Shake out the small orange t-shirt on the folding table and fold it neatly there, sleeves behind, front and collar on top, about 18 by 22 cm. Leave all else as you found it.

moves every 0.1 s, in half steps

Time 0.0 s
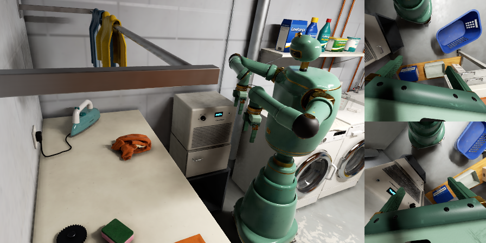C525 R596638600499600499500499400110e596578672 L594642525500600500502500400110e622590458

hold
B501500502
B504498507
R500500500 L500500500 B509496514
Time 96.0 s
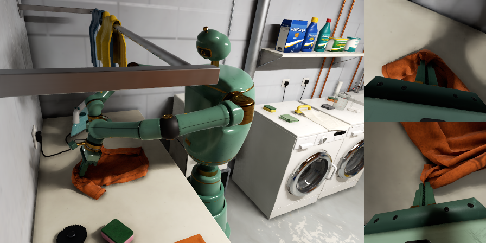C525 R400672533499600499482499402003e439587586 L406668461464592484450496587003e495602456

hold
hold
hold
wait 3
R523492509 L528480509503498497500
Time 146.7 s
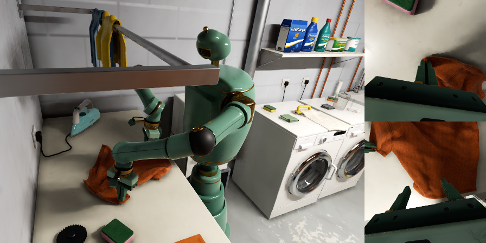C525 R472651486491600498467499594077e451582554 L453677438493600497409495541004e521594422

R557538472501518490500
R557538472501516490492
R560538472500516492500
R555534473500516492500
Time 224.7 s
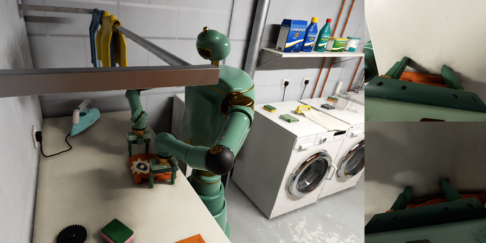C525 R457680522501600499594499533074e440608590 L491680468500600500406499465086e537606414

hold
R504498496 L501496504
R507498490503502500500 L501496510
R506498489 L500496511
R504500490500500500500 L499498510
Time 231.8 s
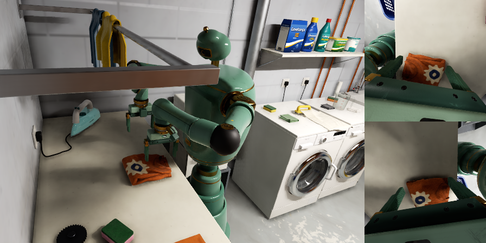C525 R459641524501600499591499542110e439585593 L488642467499600500408499462109e537585413

R514472503501498499500 L499470504
L499490501
L500498500
hold
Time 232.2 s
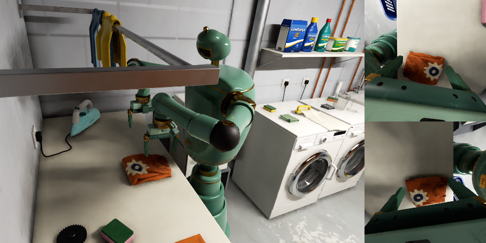C525 R461638524502600500590499543110e439583593 L487638467499600500408500462109e537583413

hold
hold
hold
hold
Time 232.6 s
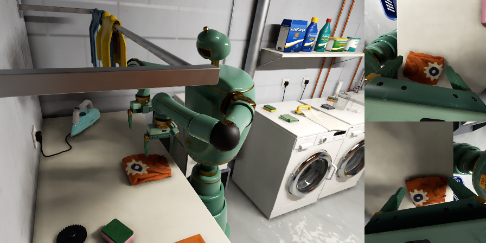C525 R461638524502600500590498543110e439583593 L487638467499600500408500462109e537583413

hold
hold
hold
hold
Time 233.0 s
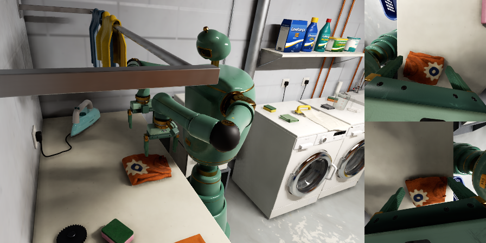C525 R461638524502600500590498543110e439583593 L487638467499600500408500462109e537583413

done
